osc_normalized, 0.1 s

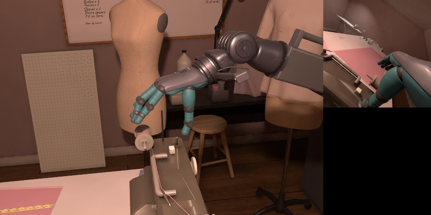R 786 105 351, 36 14 -92, 91 13 38, 93, tips 15 -8 122, 21 103 119, 4 105 123, -13 105 119, -28 102 98. Camera 840 695 647, -9 -91 -40, -99 11 -4

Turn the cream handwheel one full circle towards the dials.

[0.000, -0.077, 0.020, 0.078, 0.058, 0.000, -1.00, 0.000, 0.000, 0.000, 0.000, 0.000, 0.000, 0.000, 0.000, 0.000, 0.000, 0.000, 0.000, 0.000, 0.000, 0.000]
